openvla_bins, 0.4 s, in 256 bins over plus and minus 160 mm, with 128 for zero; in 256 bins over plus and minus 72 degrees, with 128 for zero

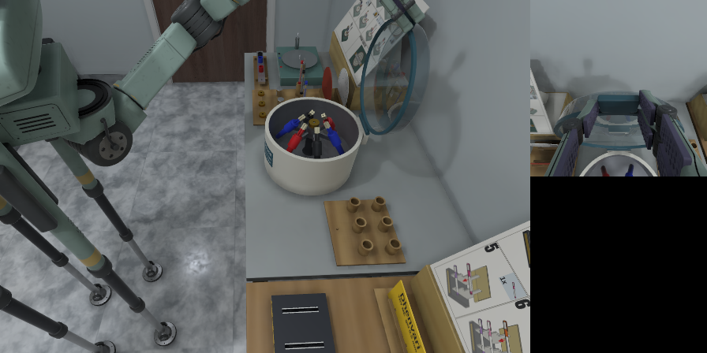R 294 -345 649, 76 38 53, 5 77 -63, 50. Base. Camera 732, 1 -64 -77

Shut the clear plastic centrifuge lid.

57 134 131 127 128 128 95 128 128 128
